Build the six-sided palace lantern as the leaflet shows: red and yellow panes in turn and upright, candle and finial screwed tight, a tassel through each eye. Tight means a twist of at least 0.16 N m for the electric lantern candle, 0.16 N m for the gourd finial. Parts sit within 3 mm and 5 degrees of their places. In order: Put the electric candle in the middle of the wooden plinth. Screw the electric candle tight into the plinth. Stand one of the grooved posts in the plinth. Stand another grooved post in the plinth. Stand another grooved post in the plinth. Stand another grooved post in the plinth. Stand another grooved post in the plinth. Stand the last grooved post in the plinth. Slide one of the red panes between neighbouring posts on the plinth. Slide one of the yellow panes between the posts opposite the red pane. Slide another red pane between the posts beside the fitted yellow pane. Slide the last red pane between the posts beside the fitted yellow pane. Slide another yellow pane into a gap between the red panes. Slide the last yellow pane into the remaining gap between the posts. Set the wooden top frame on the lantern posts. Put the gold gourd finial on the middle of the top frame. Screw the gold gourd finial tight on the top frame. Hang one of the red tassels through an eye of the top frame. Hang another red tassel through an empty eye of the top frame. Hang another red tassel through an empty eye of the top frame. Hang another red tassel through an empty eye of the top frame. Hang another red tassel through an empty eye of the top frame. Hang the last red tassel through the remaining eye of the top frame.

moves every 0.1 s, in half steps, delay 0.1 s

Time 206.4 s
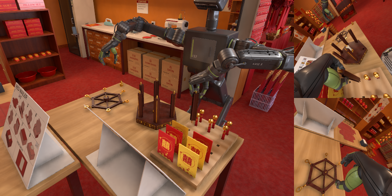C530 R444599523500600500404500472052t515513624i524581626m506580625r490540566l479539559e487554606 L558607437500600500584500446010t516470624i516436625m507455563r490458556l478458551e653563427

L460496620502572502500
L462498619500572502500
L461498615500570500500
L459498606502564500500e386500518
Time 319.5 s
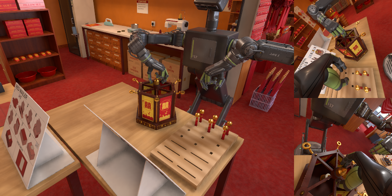C530 R516607473500600500598500522045t515517624i524577626m506577626r490540566l479539560e493565536 L577598438500600500597500477024t515473624i524433625m506434626r490460566l478461560e672565433

R499498504502492502500
hold
hold
Rt500510500i500489500m500489500
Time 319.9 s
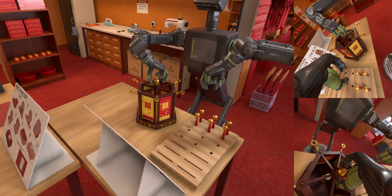C530 R516607473500600501596500529045t515517624i524577626m506577626r490540566l479539560e494565535 L577598438500600500597500477024t515473624i524433625m506434626r490460566l478461560e672565433

R500500502500498500500t500512501i500487500m500487500
Rt500511500i500486499m500487499
R499498504t500510500i500493500
Rt500499500i500499500m500495500
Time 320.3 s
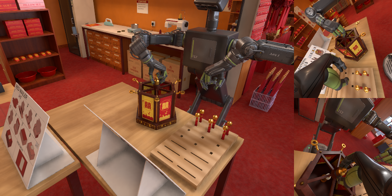C530 R516608473500600501595500530022t515527625i524564626m506564625r490540566l479539560e494565535 L577598438500600500597500477024t515473624i524433625m506434626r490460566l478461560e672565433

R499498504500504500500t501514496i499493498m500494498r500500499l500500499
R499498504500524500500t503529489i498485495m499488494r500500497l500500497
R499498504498548502500t504532487i497485494m499487493e473494544
R499496504498574502500t504529489r500500497l501500497
